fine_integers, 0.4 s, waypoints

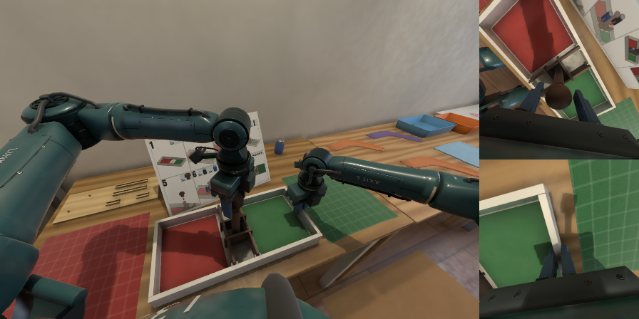R 476 -118 36, 0 0 -100, 50 -87 0, 10. L 363 79 168, 0 0 -100, 95 -31 0, 58. Base. Camera 114 17 506, 78 16 -61, 20 -98 0
47594,-11819,3610,30338,8135,-13,989,36288,7890,16841,25373,18469,28,5798,0,0,0

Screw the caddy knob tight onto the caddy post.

47613,-11835,3617,30324,8145,0,0,36243,7908,16652,25360,18488,23,3206,3,1,0
